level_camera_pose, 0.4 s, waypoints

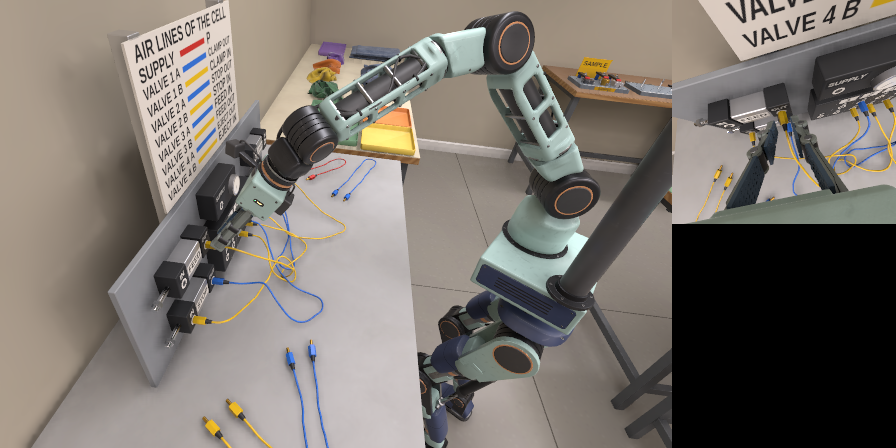R -177 476 538, -57 82 6, 10 0 99, 25. Base. Camera 692, 5 62 78, 100 -8 0
R456619384443582506510500599025 B500500500

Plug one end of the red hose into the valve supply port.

R467614400443582502504500600025
